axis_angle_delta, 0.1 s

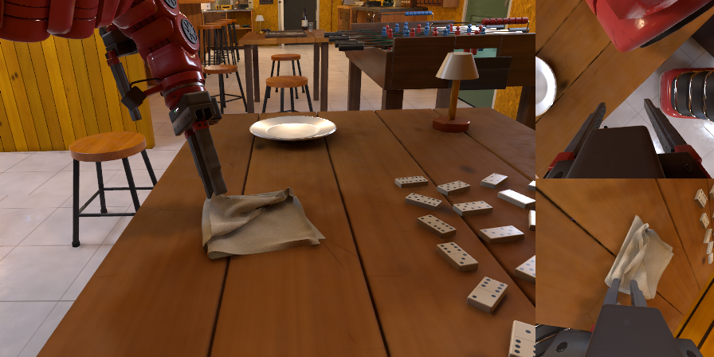R 509 -238 36, -7 -49 -87, -12 -86 50, 19. L 541 -22 121, 10 -24 -97, -99 -10 -8, 70. Camera 176 -720 289, 62 68 -38, 73 -68 -3

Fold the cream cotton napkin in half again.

right position: 0.0 -0.1 -0.3; rotation: 0.16 0.65 0.74 0.2; gripper: 0.9
left position: 0.0 0.0 0.0
